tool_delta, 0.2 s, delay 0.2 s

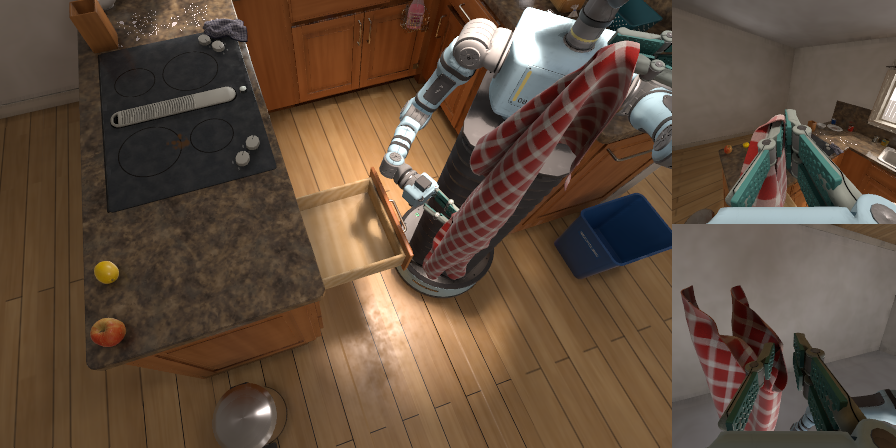R 310 877 444, 65 0 -76, 76 0 65, 24. L 323 291 358, -95 0 32, 31 -14 94, 2. Camera 1970, 0 90 44, 100 0 0

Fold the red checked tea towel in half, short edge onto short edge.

R501502510506500500500 L500500499500500500498
